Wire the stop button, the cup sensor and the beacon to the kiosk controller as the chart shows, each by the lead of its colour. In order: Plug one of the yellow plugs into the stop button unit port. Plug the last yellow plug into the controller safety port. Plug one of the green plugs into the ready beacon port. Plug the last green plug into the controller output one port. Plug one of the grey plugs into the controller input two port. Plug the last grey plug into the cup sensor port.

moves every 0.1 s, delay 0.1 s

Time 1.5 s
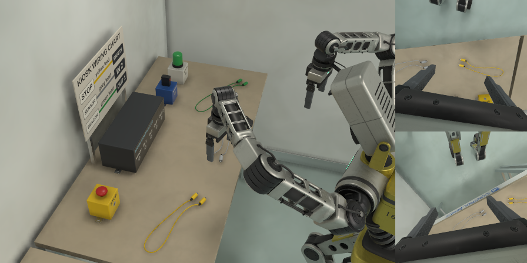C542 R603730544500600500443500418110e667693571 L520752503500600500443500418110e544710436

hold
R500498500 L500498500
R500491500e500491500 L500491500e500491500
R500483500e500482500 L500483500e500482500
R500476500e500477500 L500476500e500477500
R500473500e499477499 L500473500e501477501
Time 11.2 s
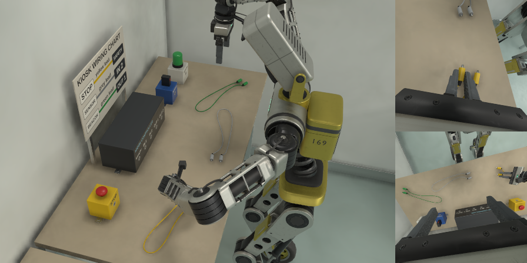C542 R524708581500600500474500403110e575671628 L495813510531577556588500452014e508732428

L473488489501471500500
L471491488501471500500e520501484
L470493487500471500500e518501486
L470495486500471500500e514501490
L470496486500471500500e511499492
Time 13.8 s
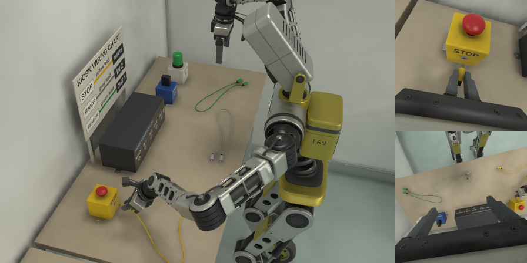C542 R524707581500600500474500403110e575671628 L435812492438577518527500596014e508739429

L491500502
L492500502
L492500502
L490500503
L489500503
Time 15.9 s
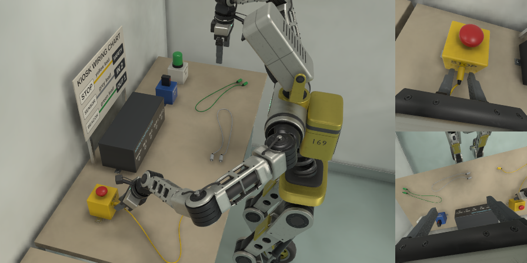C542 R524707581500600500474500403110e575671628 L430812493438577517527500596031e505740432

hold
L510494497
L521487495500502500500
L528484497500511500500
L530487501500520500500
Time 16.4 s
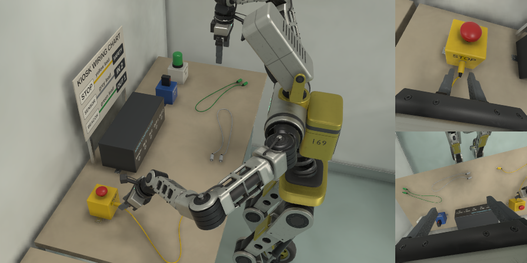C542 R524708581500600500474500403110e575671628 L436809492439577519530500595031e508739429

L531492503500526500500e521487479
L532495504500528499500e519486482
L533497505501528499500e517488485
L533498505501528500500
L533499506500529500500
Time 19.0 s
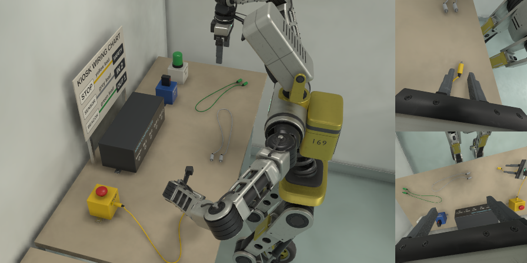C542 R524708581500600500474500403110e575671628 L504812501537577553582499443031e518736419

L506519508
L503514505
L501509503
L501506501
hold
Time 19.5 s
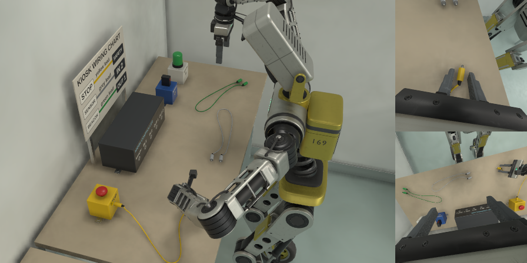C542 R524708581500600500474500403110e575671628 L506821505537577553582499443031e514740423

hold
L499500500500500500470
hold
L500500500
hold
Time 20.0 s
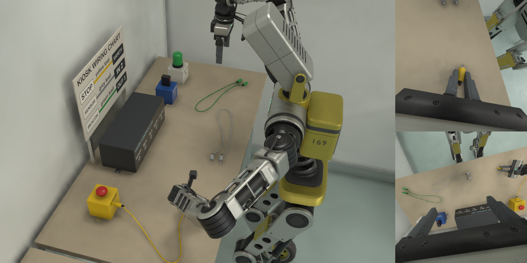C542 R524708581500600500474500403110e575671628 L506822505537577553582499443014e514740423

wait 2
L499488501500498501500
L497477504500495500500
L491474511500486500500e505487494
L485478518500477500500
L479483523501473500500
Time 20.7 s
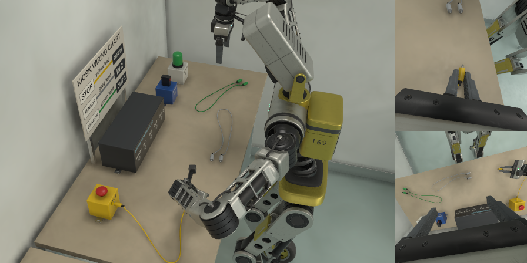C542 R524707581500600500474500403110e575671628 L505814508531577556588500452014e516736421

L478488525501472500500
L478492524500474500500
L479494522500476500500
L480495521500477500500e488502512
L481497521500476500500e491513510
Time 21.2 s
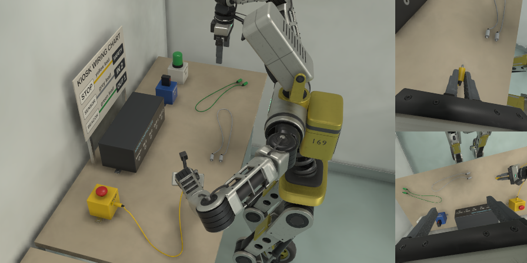C542 R524708581500600500474500403110e575671628 L495809519504577564600500493014e512733424

L480498522500475500500e491521512
L477497523500473500500e489524516
L475497523500472500500
L473497523500471501500
L473498523500470501500
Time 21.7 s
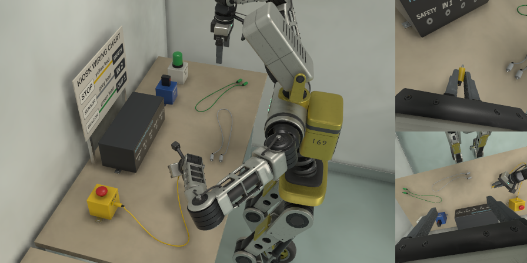C542 R524707581500600500474500403110e575671628 L482807532473577558591500542014e506743432

L474500522500470500500
L474502520500471500500e482514542
L473503518500472501500e483509545
L473505517500472501500e487511545
L475507513500474500500
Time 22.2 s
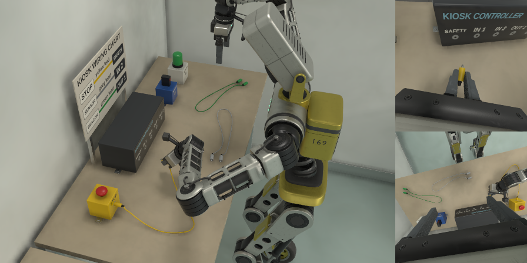C542 R524708581500600500474500403110e575671628 L468807544447577536557500582014e497753453

L477509509500478500500
L480511506500486500500
L484511504500494500500
L491505502
L498501500500500500500
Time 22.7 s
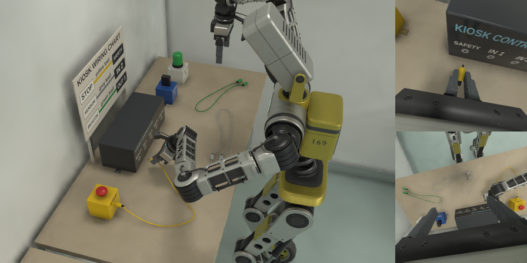C542 R524707581500600500474500403110e575671628 L457812549438577517527500596014e496758469

L500500500
hold
L498500500
L492500502
L486501503
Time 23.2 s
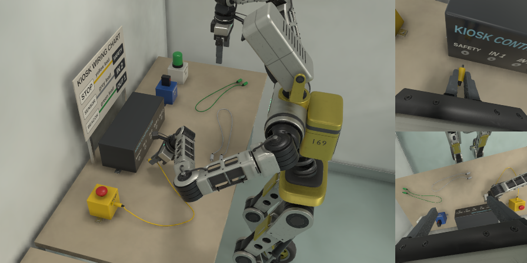C542 R524708581500600500474500403110e575671628 L456812549438577517527500596014e496758469

L485501504
L487500504
L490499503
L491500502
L492500502
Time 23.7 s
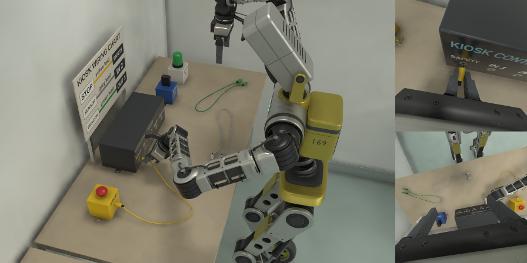C542 R524708581500600500474500403110e575671628 L449813551438577517527501596014e495757472

L492500502
L490500503
L489501503
L489501502
L493501502501500501500
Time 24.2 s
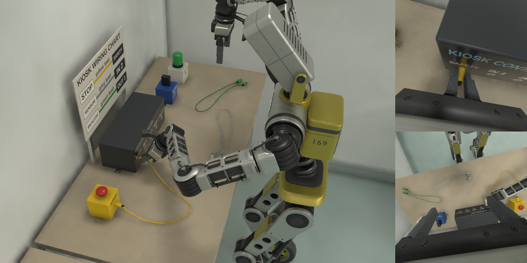C542 R524707580500600500474500403110e575671628 L446812552439577516527501596014e495757473

hold
hold
L497500501
L501500500
L502500500
hold
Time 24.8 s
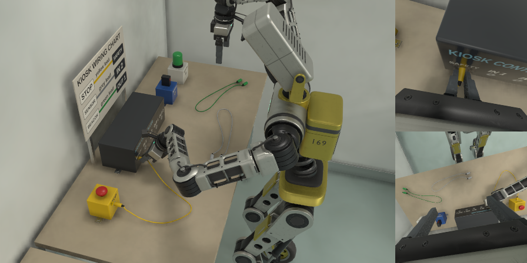C542 R524708581500600500474500403110e575671628 L446812552438577517527500596014e495757473

hold
L501500500500500500517
hold
hold
hold
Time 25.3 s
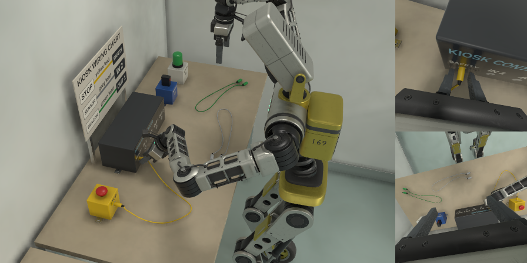C542 R524707581500600500474500403110e575671628 L447812552438577517527500596031e495757473

hold
hold
R499504506500507499500 L510491496e498493493
R497509513499514498460 L521482490
R496513519499521497460 L525474478500502500500
R495516523498527497460 L522470465500503500500
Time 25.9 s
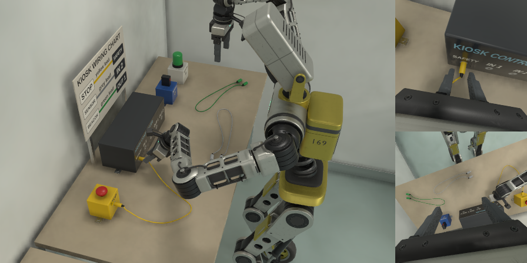C542 R523710584502600499461500408074e576672629 L452807549438577517527500596031e494755470

R495518525498529497460e503514517 L515469453500503501500
R495518526498529497500e503515518 L509472448500503501500
R494518526497529497500e502517518 L502476446500503500500
R494517525497530498500e503518518 L498478445500503500500
R494518525497529498500e504518517 L496479444500503500500
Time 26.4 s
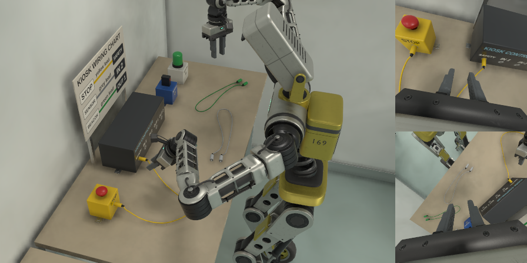C542 R521718596505600493423500437030e578679637 L458794526438576521532500595031e500746443

R494518525497529498500e504520518 L496479443500503500500
R493518525496529498500e506520516 L496480443500503501500
R493517525496529499500e508518514 L495480444500503501500
R493517525497529500500e508521515 L495480445500503500500
R492517525497529500500 L495479445500503500500
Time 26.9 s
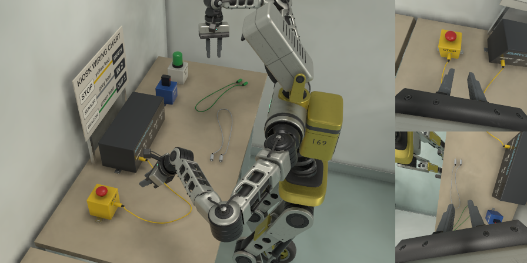C542 R517729611502599483400500492030e581689646 L455782493439575525538500592031e520735417

R492518525496529501500 L496481449500503501500
R492518526496530501500e511522512 L497483455500503501500
R493518526497529501500e511524512 L497487464500502500500
R493518526497529501500 L497491475500502500500
R494518526497529502500 L498495487
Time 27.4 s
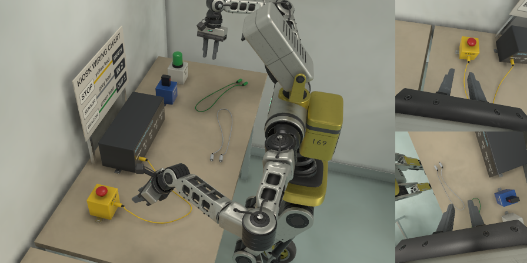C542 R513738625490597479410500545030e586701653 L453773469440575528542500591031e540729407

R496519526497529503500 L500499495
R497520527497529503500
R498520527498530503500e515526507
R499520526498530503500
R501520526498529504500
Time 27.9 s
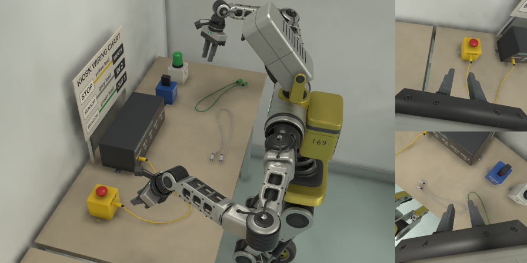C542 R511749639474595484447500585030e594712657 L453772467440574529543500590031e542729406

R502520526499529504500
R504521526499529504500
R506521525500529504500
R507521525500529504500
R508521524500530504500
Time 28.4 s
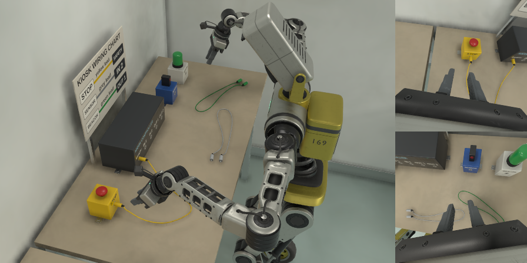C542 R514760653462593499498500600030e604724658 L453772467440575529543500590031e542729406

R510522524500530503500
R512522524501529503500
R513521524502529504500
R514521523502529504500
R515522522502530503500
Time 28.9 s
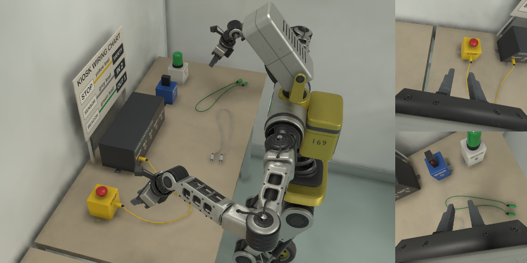C542 R519770665461590520546500589030e612732657 L453772467440575529543500590031e542729406

R516522522503530502500
R516521522503530502500
R516521522503529503500
R517521522504529502500
R518521522504530501500
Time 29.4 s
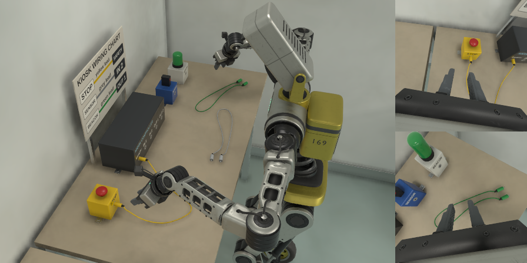C542 R527782676474587543585500552030e614734656 L453772467440575529543500590031e542729406

R517521521504530501500
R518522520504529501500
R518522520504529501500
R518521520504530500500
R518521519504530499500e476498503 Le500499500
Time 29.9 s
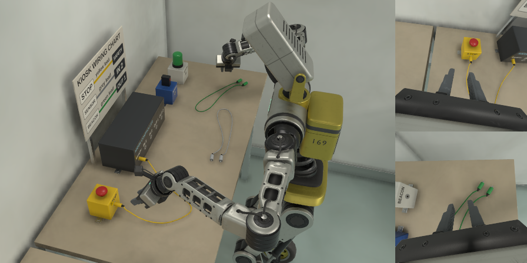C542 R538795689503582557600500495030e607730658 L453772467440574529543500590031e542729406

R518521518504529499500e476502503
R520523518503530499500e474502502
R517520517503528499500
R515516513503523499500
R509509508502514499500
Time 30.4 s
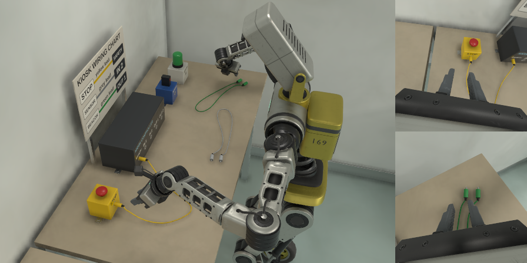C542 R548806698534578552584500445030e594730659 L453772467440575529543500590031e542728406

R503503503
hold
hold
R503503503500504500500
R505506505501509499500
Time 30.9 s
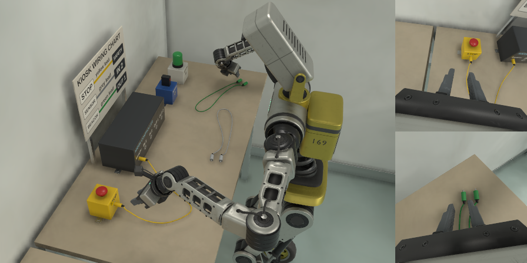C542 R549807699539577550579500438030e590730659 L453772467440575529543500590031e542728406

R504505504501507499500
R501502501
hold
hold
R505507505500501500500
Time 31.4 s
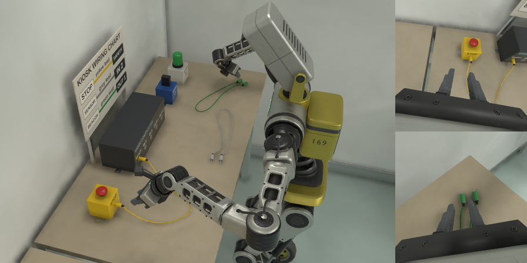C542 R551809701544576547573500432030e587731659 L453772467440574529543500590031e542728406

R510515509500502500500
R513521511500503500500
R511522510
R508519507500501500500
R505514504
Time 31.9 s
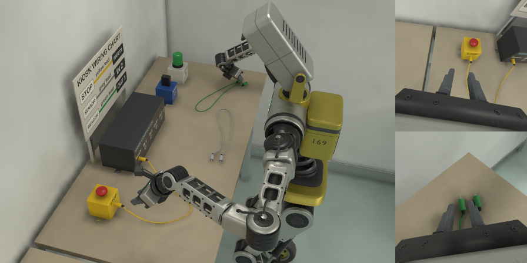C542 R556818705545576546571500430030e586734659 L453772467440575529543500590031e542728406

R502509502
R501506501
hold
hold
R500499500500500500470
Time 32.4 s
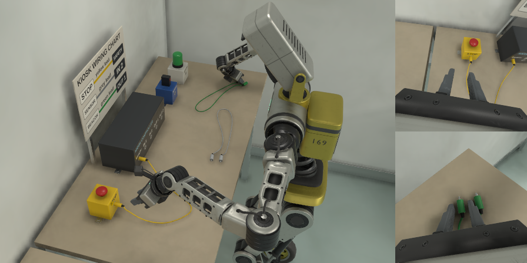C542 R557822706545576546571500430030e584735658 L453772467440575529543500590031e542728406

hold
R500500500
hold
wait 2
R498489500500499500500
R496479500500496500500
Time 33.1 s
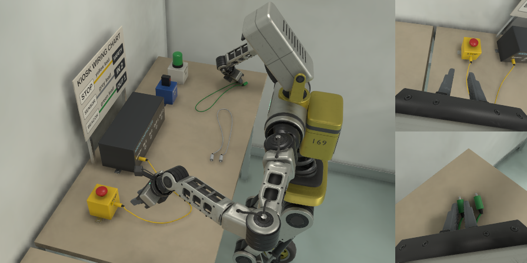C542 R557822706545577546571500429013e584735658 L453772467440575529543500590031e542728406

R491476501500486500500
R486480501500477500500
R480484501500473500500
R477488501500472500500
R475491500500472500500
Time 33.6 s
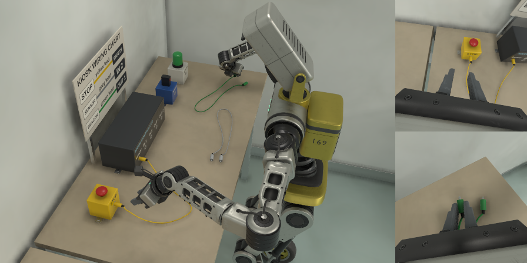C542 R551811706530577557588500453013e594732659 L453772467440574529543500590031e542728406

R474493499500472500500
R473494499500472500500
R473495499500472500500
R472496498500472501500
R473497498500472501500
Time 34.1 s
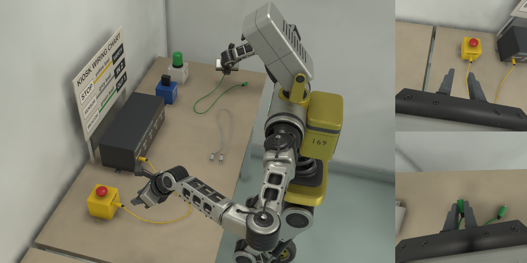C542 R538808706502577564600499498013e600731659 L453772467440575529543500590031e542728406

R473498497500473500500
R473498497500473500500
R473499497500472500500
R474501497499472500500
R474502497499472500500
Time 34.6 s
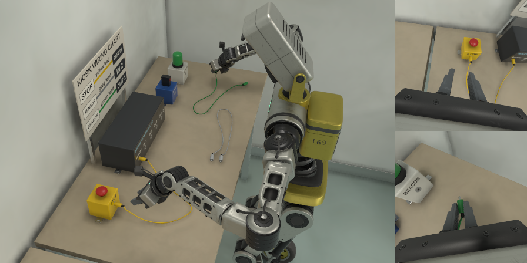C542 R522806705467577555585499552013e602731658 L453772467440575529543500590031e542728406

R474503497500472500500
R477503497500475500500
R481503498500478500500
R483504499501480500500
R484505500501481500500
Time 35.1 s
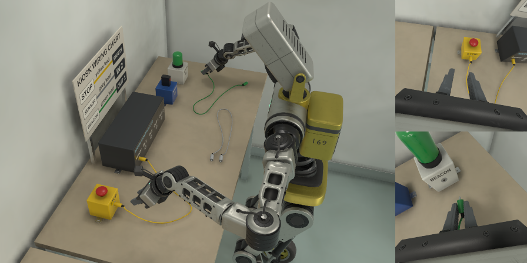C542 R509808704446577533552500585013e597732659 L453772467440575529543500590031e542728406

R484506499500481500500
R484507500500486500500
R485509501500493501500
R489507501500497501500
hold
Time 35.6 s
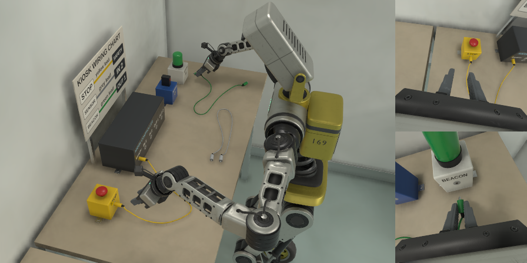C542 R501812704439577518528500596013e588736659 L453772467440575529543500590031e542728406

hold
hold
hold
hold
R493500503501500499500
R487500506
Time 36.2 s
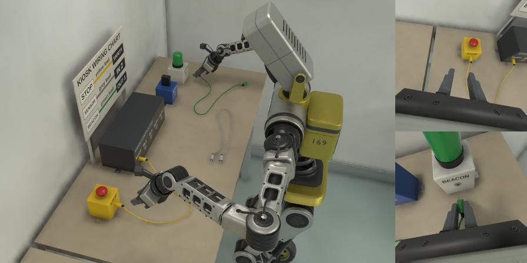C542 R500812704438577517527500596013e587737658 L453772467440575529543500590031e542728406

R484501505
R487501504
R489500503
R491500502
R492500502
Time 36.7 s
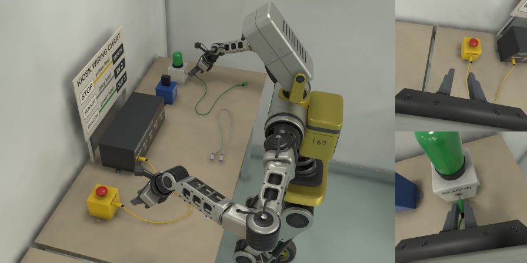C542 R493812707439577518527499596013e578739657 L453772467440575529543500590031e542728406

R492500503
R491500503
R489500504
hold
R492500503
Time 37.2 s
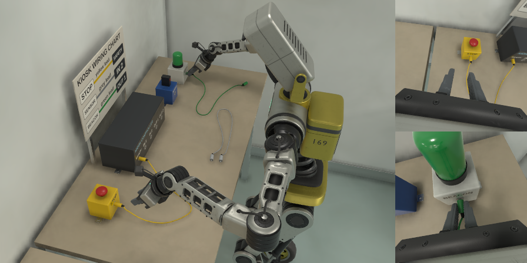C542 R490812707440578517526500596013e574741656 L453772467440574529543500590031e542728406

hold
hold
R498500501
R502499500
hold
R502499500
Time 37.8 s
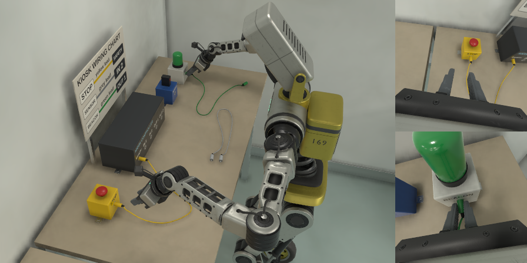C542 R490812707439577518527499596013e575741656 L453772467440575529543500590031e542728406

hold
L500500500
R502499500500500500517
hold
hold
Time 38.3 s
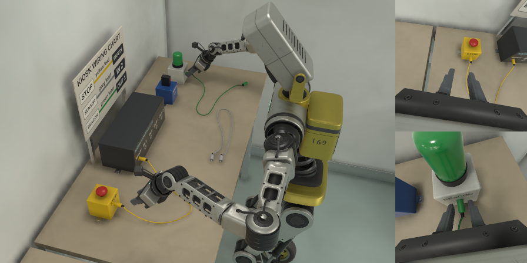C542 R490812707439577518527499596030e575741656 L453772467440574529543500590031e542728406

L500500500
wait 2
R510493498
R519486495500501500500
R523486496500508500500
R520491497500514500500
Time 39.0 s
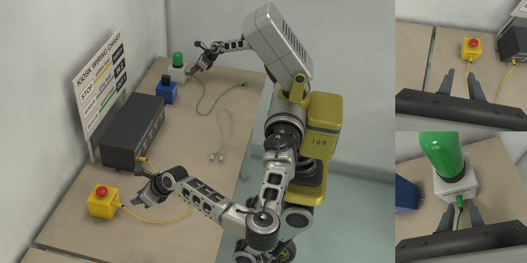C542 R495809706439577519528499596030e581737658 L453772467440575529543500590031e542728406

R518494497499518500500
R518495497499519500500
R519496498499519500500
R520497499500521500500
R523498499500525500500
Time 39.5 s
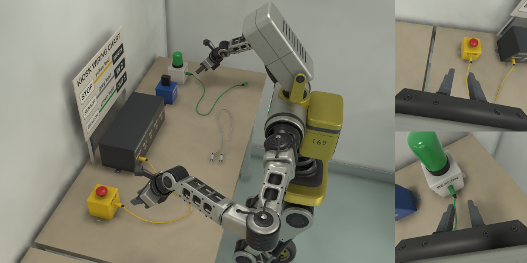C542 R505806704447577535555499583030e592730659 L453772467440574529543500590031e542728406

R526498498500527501500
R528499498500528501500
R528499497500528501500
R528500497500529500500
R529502496500529500500
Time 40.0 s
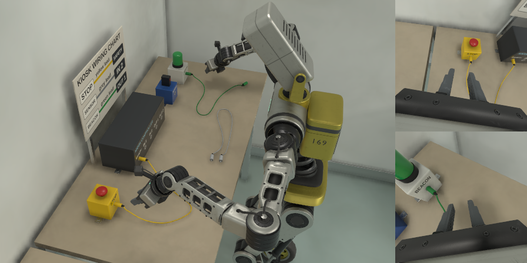C542 R517805703467577554585500552030e599730659 L453772467440574529543500590031e542728406

R528503495500528500500
R528503495500528500500
R529503494500528500500
R529504494500528500500
R529504494500528500500
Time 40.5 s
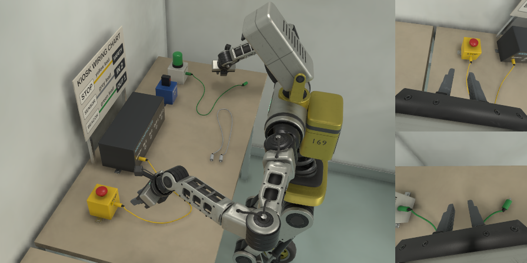C542 R534806700501577564600500498030e598731659 L453772467440575529543500590031e542728406

R529504493500528500500
R529505493500528499500
R527504493499527499500
R525504492499525500500
R521503493500521500500
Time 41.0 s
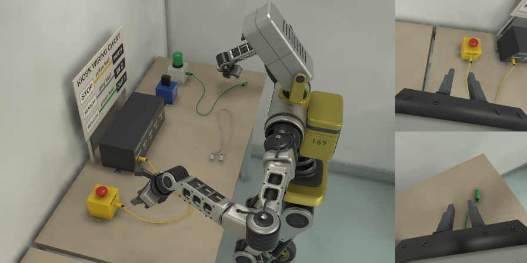C542 R549808696533577555586500449030e595732659 L453772467440575529543500590031e542728406

R516502495500516500500
R511501497500511500500
hold
hold
R500500500
